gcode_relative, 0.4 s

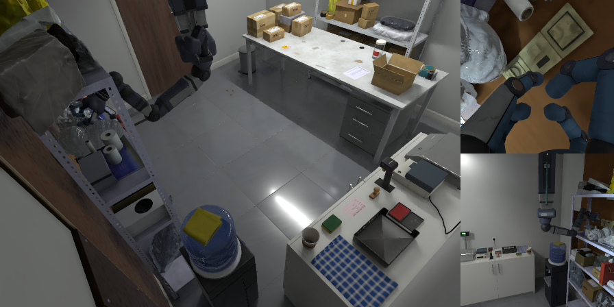R 210 -616 706, 29 -83 -49, 15 -46 87, 6, tips 0 0 147, 23 0 108, 0 23 108, -23 0 108. Base. Camera 1345 -198 1430, -68 15 -72, 32 94 -11

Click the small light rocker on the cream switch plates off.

G91 G1 X2.3 Y-26.4 Z-16.1 A0.8 B0.3 C-0.5 S6.8
M100 (base) 0.1 -0.3 0.0
